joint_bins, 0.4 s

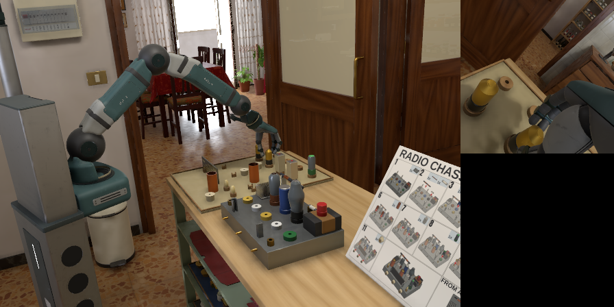R joints 17 41 89 13 0, 699 -174 889, 0 0 -100, 96 -29 0, 32, tips 15 22 124, 21 69 125, 4 70 125. Torso joints 582. Base. Camera -461 -1239 1422, 64 70 -32, 72 -69 -8

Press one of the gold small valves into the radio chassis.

128 128 128 128 128 49 128 132 128 128 123 128 128 123 128 128 128 128 128
